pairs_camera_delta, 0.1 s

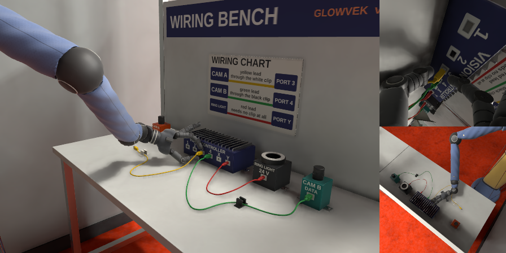R 27 108 1324, 91 33 24, 25 -92 30, 81, tips 0 -29 179, 15 127 155, -15 21 177. Base. Camera 518, 1 -96 -28

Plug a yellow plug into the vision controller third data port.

position x=+1 y=+3 z=-3 rotation rx=-1.0 ry=+0.7 rz=+2.3 grip=+3 thumb thumb_x=+0 thumb_y=+0 thumb_z=+0 index index_x=+0 index_y=+1 index_z=+0 middle middle_x=+0 middle_y=+5 middle_z=+3 | base forward=+0 left=+0 turn_left=+0.0
